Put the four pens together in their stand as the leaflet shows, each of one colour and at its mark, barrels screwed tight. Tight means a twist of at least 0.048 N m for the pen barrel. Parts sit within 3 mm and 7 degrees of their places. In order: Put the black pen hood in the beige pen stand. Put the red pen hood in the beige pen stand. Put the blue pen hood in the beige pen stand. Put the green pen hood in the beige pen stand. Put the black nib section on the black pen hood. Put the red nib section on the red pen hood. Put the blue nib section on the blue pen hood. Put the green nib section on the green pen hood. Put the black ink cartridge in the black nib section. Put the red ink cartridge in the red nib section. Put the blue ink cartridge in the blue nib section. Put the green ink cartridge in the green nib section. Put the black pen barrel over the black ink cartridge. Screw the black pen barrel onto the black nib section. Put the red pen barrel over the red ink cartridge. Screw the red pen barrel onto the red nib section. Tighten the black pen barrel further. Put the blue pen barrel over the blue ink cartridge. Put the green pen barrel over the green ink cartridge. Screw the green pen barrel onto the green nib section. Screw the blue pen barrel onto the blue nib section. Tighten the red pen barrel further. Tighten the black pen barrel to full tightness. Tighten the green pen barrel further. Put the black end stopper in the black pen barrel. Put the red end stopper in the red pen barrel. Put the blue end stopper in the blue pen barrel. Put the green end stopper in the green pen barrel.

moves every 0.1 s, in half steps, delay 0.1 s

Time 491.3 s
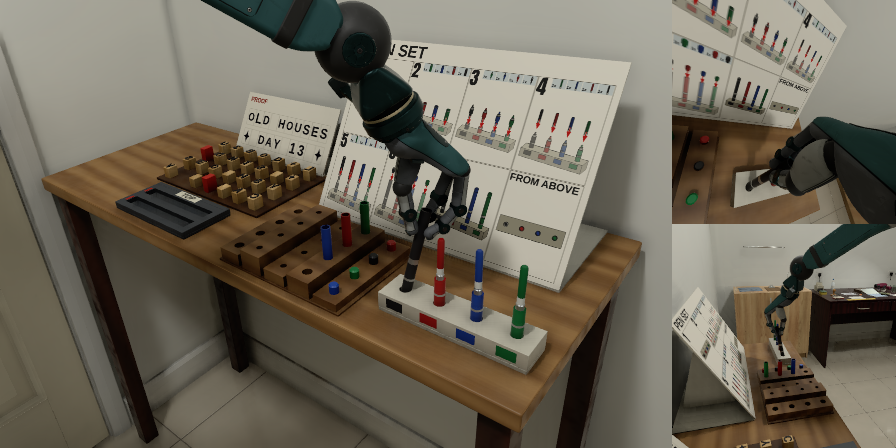C529 R522583400483598501598517510001t515537624i524551626m506556625e426485381

R494500474517536494500
R487500473516532488500
R480500477515526481500i498495498m500493497
R478500486508510480500
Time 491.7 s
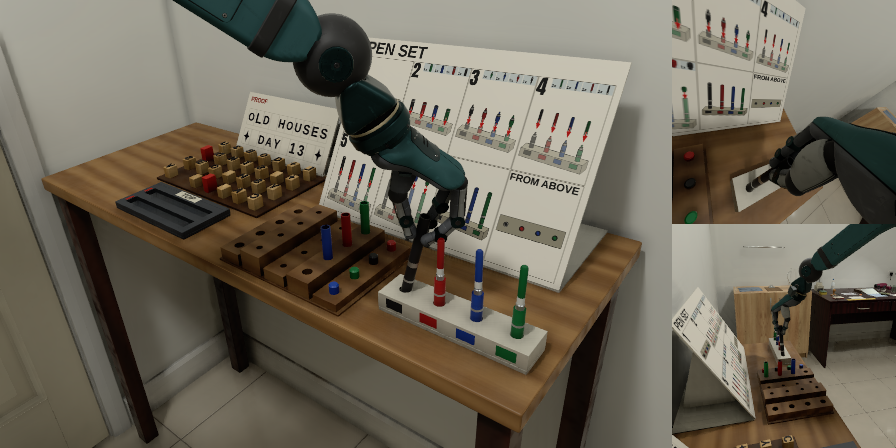C529 R521583396490598514599511492001t516538624i525552626m506556625e423482379

R482500500496490482500
R488500512486476485500
R489500519482470486500
R491498522481470489500
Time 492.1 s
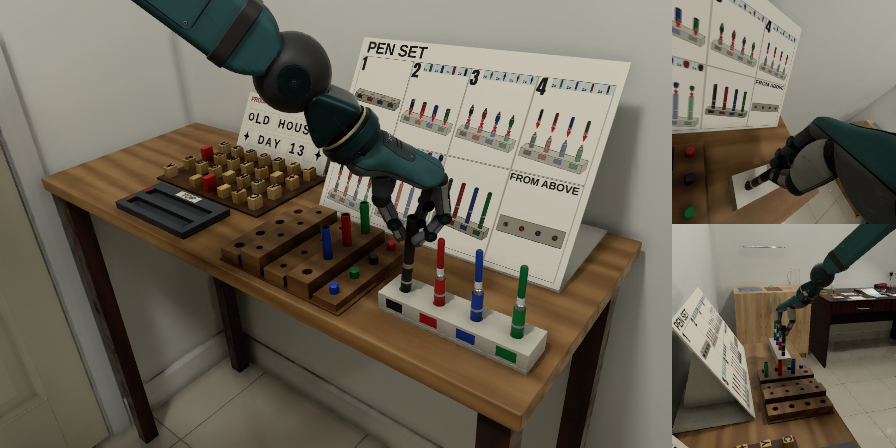C529 R518583397502599510600498500001t516538624i524552626m505556625e419478378

R493498521480470492500
R495498522479468497500
R498500523478468500500
R501502524479470503500
